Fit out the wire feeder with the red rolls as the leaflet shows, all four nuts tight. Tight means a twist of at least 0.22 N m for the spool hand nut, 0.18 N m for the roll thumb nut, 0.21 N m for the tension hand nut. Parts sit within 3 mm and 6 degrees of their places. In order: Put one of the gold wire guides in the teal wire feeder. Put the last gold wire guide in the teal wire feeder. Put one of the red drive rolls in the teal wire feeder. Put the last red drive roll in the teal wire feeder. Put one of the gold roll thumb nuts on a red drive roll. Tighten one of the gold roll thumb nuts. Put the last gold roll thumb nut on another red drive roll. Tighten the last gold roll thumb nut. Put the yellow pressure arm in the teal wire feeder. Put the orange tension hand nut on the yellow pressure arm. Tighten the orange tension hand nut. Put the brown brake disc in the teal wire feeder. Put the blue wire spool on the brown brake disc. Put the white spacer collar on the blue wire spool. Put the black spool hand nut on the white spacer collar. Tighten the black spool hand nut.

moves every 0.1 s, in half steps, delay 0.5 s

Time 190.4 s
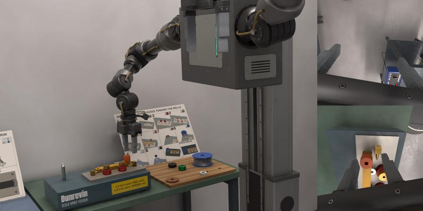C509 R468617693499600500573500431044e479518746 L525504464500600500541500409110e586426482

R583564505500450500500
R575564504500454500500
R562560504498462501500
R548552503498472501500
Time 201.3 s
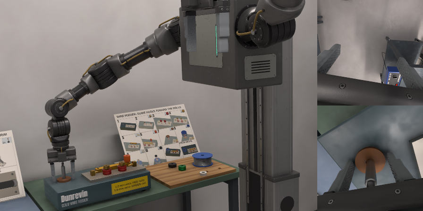C509 R399635664500600500596500527065e444532689 L525504464500600500541500409110e586426482

R555488600
R559492598500500500503
R561494594
R565496592499500498507
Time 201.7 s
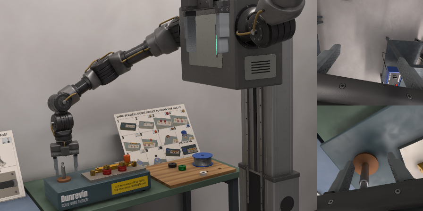C509 R403630671500600500596500527065e446529700 L525504464500600500541500409110e586426482

R569496592
R575498589500500500506
R576500584500500500500
R580500582500500500508
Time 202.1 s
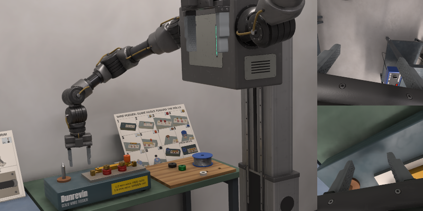C509 R416628693499600500596501527068e458522725 L525504464500600500541500409110e586426482

R583500575
R588500572500500500507
R592502568
R595502564499500498507
